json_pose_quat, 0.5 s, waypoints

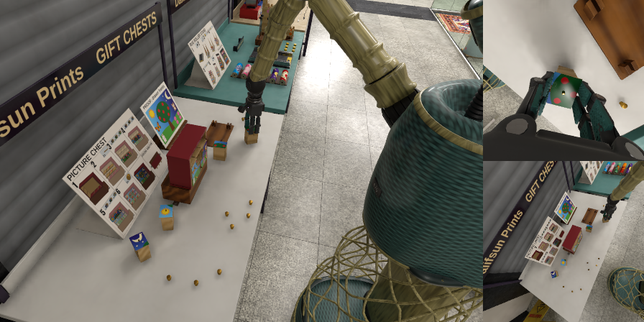R 530 -623 86, 0 0 -100, 34 -94 0, 45. Base. Camera 621 647 987, -3 -75 -66, -100 0 5
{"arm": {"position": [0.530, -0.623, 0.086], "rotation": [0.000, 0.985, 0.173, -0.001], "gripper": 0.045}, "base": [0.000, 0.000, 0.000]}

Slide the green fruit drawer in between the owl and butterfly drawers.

{"arm": {"position": [0.531, -0.607, 0.110], "rotation": [0.012, 0.984, 0.179, 0.002], "gripper": 0.036}}
